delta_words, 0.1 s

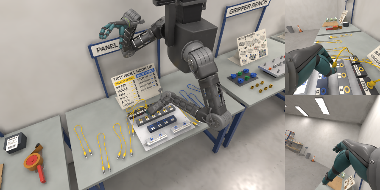R -184 373 818, -30 65 -70, -53 -72 -44, 96, tips 15 -12 123, 21 106 124, 4 106 125, -13 107 122. L -34 960 843, -29 89 36, 78 0 62, 3, tips 17 -33 124, 16 -58 126, 7 -45 63, -10 -43 55. Base. Camera 1109, -6 68 73, 100 9 0

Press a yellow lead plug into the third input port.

R right 0 L right 14 down 13 away 34 tipaway 7 ccw 2 tipleft 6 close 3t501490497i502511496m500500500r500500500 B500500500
